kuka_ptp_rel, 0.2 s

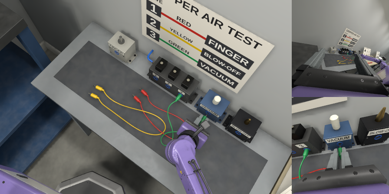R joints 84 82 81 125 7 66 63, 562 -355 54, 81 -17 -56, -21 -98 0, 13. L joints 170 6 -77 114 145 -160 138, 322 458 367, 72 -69 -7, -64 -71 30, 94. Torso joints 721. Camera 206 -293 1010, 34 16 -93, 42 -91 0

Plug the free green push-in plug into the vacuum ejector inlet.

R: PTP_REL {A1 0.15, A2 -1.46, A3 -0.10, A4 -1.70, A5 -0.39, A6 0.27, A7 0.25}
R: GRIP(0.0)
